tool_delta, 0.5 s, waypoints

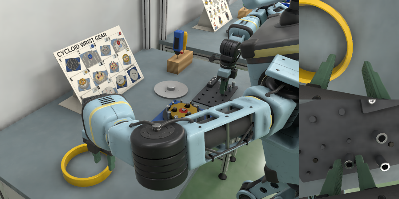R 345 649 1086, 0 100 0, 55 0 84, 24. L -144 622 599, 0 100 0, 84 0 -55, 47. Base. Camera 688, 0 54 84, 100 0 0

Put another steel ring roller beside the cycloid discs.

R500500500500500500476 B500500500
